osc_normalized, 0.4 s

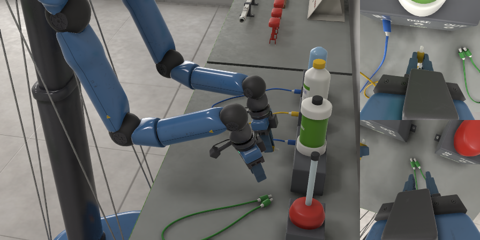R 577 -182 952, 31 17 -94, 49 -87 0, 30. L 591 35 888, 27 -3 -96, -9 -100 0, 16. Base. Camera 663 -1331 1909, -22 80 -56, 97 24 -3

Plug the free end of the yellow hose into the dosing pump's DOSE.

[0.000, 0.000, 0.000, 0.000, 0.000, 0.000, 0.35, 0.134, -0.011, -0.174, 0.003, 0.007, 0.109, 1.00, 0.000, 0.000, 0.000]
